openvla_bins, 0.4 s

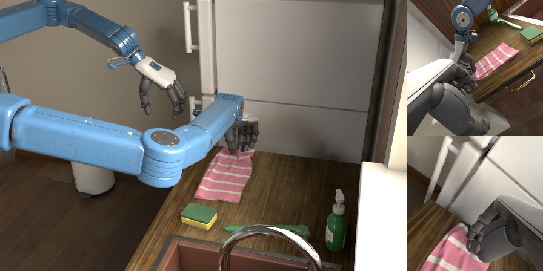R 110 45 1786, 6 84 55, 30 -53 79, 0, tips 21 50 176, 30 71 178, 5 68 177, -18 70 173, -39 73 155. L -149 -85 1762, 4 86 52, -95 -12 28, 80, tips 21 -16 177, 30 -117 178, 5 -117 178, -18 -118 173, -39 -121 155. Camera 1001, -4 -86 -52

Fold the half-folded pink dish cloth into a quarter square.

123 123 107 142 130 124 0 128 128 128 128 128 128 128 128 128 128 128 128 128 128 128 128 128 127 128 128 128 149 128 128 128 128 128 128 128 128 128 128 128 128 128 128 128
